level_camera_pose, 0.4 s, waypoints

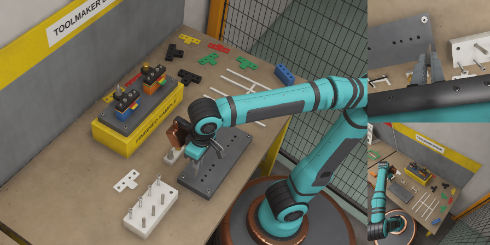R 119 1147 824, 0 100 0, -54 0 -84, 9. Camera 1292, 5 76 65, 100 -7 0
R530787456500600500446500416009

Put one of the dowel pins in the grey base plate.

R536791460500600500446500416000
